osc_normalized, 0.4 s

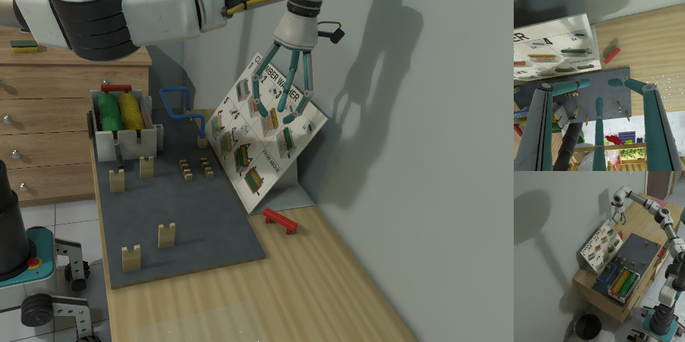R 637 -430 286, -1 3 -100, -67 -74 -2, 40, tips 0 -27 199, 22 13 199, -22 13 199. Base. Camera 245 -1051 635, 42 71 -57, 90 -41 16

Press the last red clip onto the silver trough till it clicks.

[0.110, -0.237, -0.460, -0.013, 0.007, -0.168, 0.55, 0.000, 0.000, 0.000, 0.000, 0.000, 0.000, 0.000, 0.000, 0.000, 0.000, 0.000, 0.000]
